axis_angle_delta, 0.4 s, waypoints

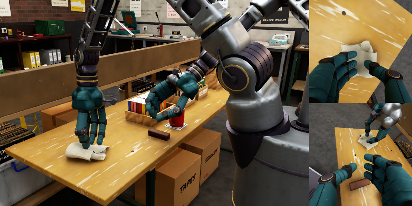R 417 375 146, -21 74 -64, 84 47 26, 25, tips 0 -28 232, 37 25 235, 0 25 234, -37 25 235. L 367 677 64, -11 4 -99, -93 36 12, 23, tips 0 27 231, 37 -25 234, 0 -25 234, -37 -25 234. Camera -665 612 580, 92 -19 -33, -20 -98 1

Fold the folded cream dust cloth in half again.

right position: 0.0 0.0 0.0; thumb: 0.0 0.0 0.0; index: 0.0 0.1 0.0; middle: 0.0 0.1 0.0; ring: 0.0 0.0 0.0
left position: -0.2 0.1 -2.4; rotation: 0.73 0.67 -0.14 0.2; gripper: 1.6; thumb: 0.0 -0.5 -0.2; index: 0.0 0.2 -0.1; middle: 0.0 0.2 -0.1; ring: 0.0 0.2 -0.1
